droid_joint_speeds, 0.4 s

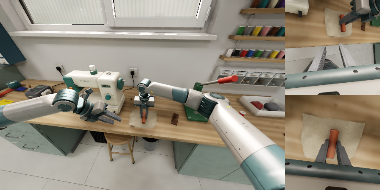R joints 79 7 -85 81 -101 91 -108, 622 56 26, 0 0 -100, 3 -100 0, 25. L joints 66 69 -65 140 77 -63 80, 480 204 134, 33 -49 -81, 6 -84 53, 44. Torso joints 629. Base. Camera 142 12 588, 79 9 -61, 11 -99 0

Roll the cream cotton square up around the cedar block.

[-0.01, -0.01, -0.01, -0.02, -0.01, -0.01, -0.01, 0.70, 0.00, 0.00, 0.00, 0.00, 0.00, 0.00, 0.00, 0.66, 0.000, 0.000, 0.000, 0.000]
